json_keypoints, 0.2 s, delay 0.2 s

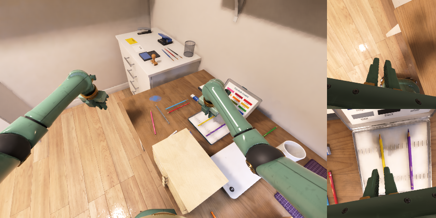R 575 -240 63, 15 -19 -97, -80 -60 0, 12. L 592 317 102, 20 -3 -98, -13 -99 0, 12. Base. Head 0 50. Camera 141 1 625, 64 0 -77, 0 -100 0
{"right": {"points": [557.4, -217.2, 179.6, 587.8, -229.8, 63.0, 561.9, -249.4, 62.9]}, "left": {"points": [567.8, 320.4, 219.3, 590.2, 301.0, 101.9, 594.4, 333.1, 101.9]}, "base": [0.0, 0.0, 0.000], "head": [0.001, 0.873]}

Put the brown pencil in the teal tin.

{"right": {"points": [556.2, -303.5, 218.5, 589.0, -297.0, 101.3, 567.6, -334.8, 101.2]}, "left": {"points": [568.2, 319.8, 219.2, 590.5, 300.5, 101.8, 594.8, 332.7, 101.8]}, "base": [0.3, 0.0, 0.000]}
